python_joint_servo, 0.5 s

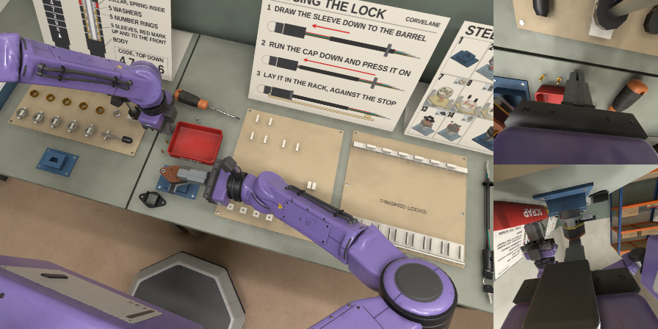R joints 90 48 56 112 29 -36 55, 398 11 85, -7 98 -20, -100 -7 -1, 0. L joints 123 11 28 93 -31 -51 -29, 521 133 23, 0 0 -100, 100 7 0, 3. Torso joints 708. Base. Camera 218 -217 787, 34 13 -93, 34 -94 0
right.servo_j([1.566, 0.834, 0.981, 1.956, 0.501, -0.626, 0.964])
right.gripper.move(0.000)
left.servo_j([2.142, 0.190, 0.495, 1.622, -0.544, -0.897, -0.512])
left.gripper.move(0.003)
torso.move(0.708)
base.move(0.000, 0.000, 0.000)

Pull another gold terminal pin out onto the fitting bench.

right.servo_j([1.569, 0.829, 0.973, 1.951, 0.496, -0.620, 0.969])
left.servo_j([2.136, 0.187, 0.494, 1.618, -0.548, -0.890, -0.513])
left.gripper.move(0.018)
